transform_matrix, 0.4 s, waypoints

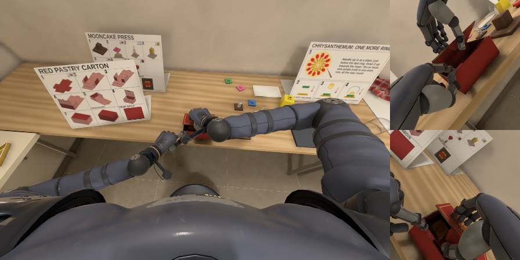R 435 2 107, 20 9 -98, 89 41 22, 47, tips 15 16 124, 21 77 126, 4 78 125, -12 78 122, -27 80 110. L 376 84 39, 37 -25 -89, -75 48 -45, 0, tips 32 -78 95, 29 -112 121, 5 -40 64, -10 -38 59, -22 -38 55. Base. Camera 115 0 615, 50 0 -87, 0 -100 0
right matrix: -0.415 0.888 0.197 0.435 0.910 0.405 0.089 0.002 0.000 0.216 -0.976 0.107; gripper: 0.047; thumb: 0.015 0.016 0.124; index: 0.021 0.077 0.126; middle: 0.004 0.078 0.125; ring: -0.012 0.078 0.122; little: -0.027 0.080 0.110
left matrix: -0.541 -0.754 0.373 0.376 -0.841 0.481 -0.247 0.084 0.007 -0.448 -0.894 0.039; gripper: 0.000; thumb: 0.032 -0.078 0.095; index: 0.029 -0.112 0.121; middle: 0.005 -0.040 0.064; ring: -0.010 -0.038 0.059; little: -0.022 -0.038 0.055
base: 0.000 0.000 0.000

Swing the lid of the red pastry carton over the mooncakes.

right matrix: -0.565 0.788 0.243 0.430 0.825 0.540 0.169 -0.002 0.002 0.296 -0.955 0.092; gripper: 0.046; index: 0.021 0.075 0.125; middle: 0.004 0.079 0.125
left matrix: -0.538 -0.765 0.354 0.376 -0.843 0.488 -0.228 0.086 0.001 -0.421 -0.907 0.033; index: 0.028 -0.097 0.125; little: -0.022 -0.037 0.055
